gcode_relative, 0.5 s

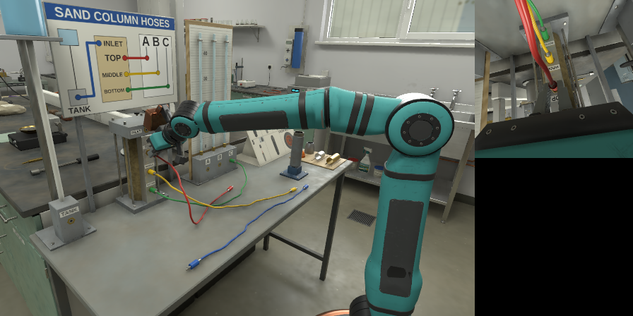R 787 189 1037, 77 0 -64, 1 100 1, 14. Base. Camera 26 725 1371, 57 -74 -36, -78 -62 4

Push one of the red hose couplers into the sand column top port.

G91 G1 X8.8 Y-0.9 Z0.5 A0.0 B0.0 C0.0 S0.4
